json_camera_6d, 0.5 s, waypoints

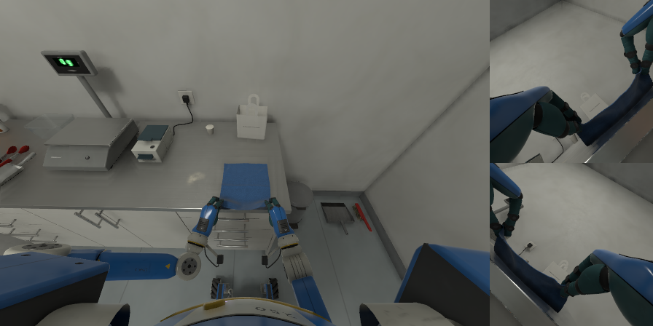R 90 156 627, -19 -29 94, -11 -94 -32, 0, tips 16 39 126, 22 51 126, 4 48 126. L -98 153 629, 23 -29 93, -13 94 32, 0, tips 16 -40 125, 23 -52 126, 5 -47 126. Base. Head 0 48. Camera 1531, 0 -67 -74
{"right": {"position": [0.090, 0.156, 0.627], "rotation": [-0.976, 0.163, -0.144, -0.110, -0.942, -0.317], "gripper": 0.000, "thumb": [0.016, 0.039, 0.126], "index": [0.022, 0.051, 0.126], "middle": [0.004, 0.048, 0.126]}, "left": {"position": [-0.098, 0.153, 0.629], "rotation": [0.965, 0.195, -0.173, -0.132, 0.937, 0.323], "gripper": 0.000, "thumb": [0.016, -0.040, 0.125], "index": [0.023, -0.052, 0.126], "middle": [0.005, -0.047, 0.126]}, "base": [0.000, 0.000, 0.000], "head": [-0.001, 0.837]}

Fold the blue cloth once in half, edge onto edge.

{"right": {"position": [0.091, 0.123, 0.632], "rotation": [-0.978, 0.154, -0.140, -0.135, -0.981, -0.140], "gripper": 0.000, "thumb": [0.016, 0.055, 0.122], "index": [0.021, 0.043, 0.124], "middle": [0.004, 0.043, 0.124]}, "left": {"position": [-0.098, 0.120, 0.633], "rotation": [0.969, 0.184, -0.164, -0.161, 0.977, 0.139], "gripper": 0.000, "thumb": [0.017, -0.060, 0.118], "index": [0.020, -0.040, 0.121], "middle": [0.005, -0.042, 0.123]}, "base": [0.000, 0.000, 0.000], "head": [-0.001, 0.837]}
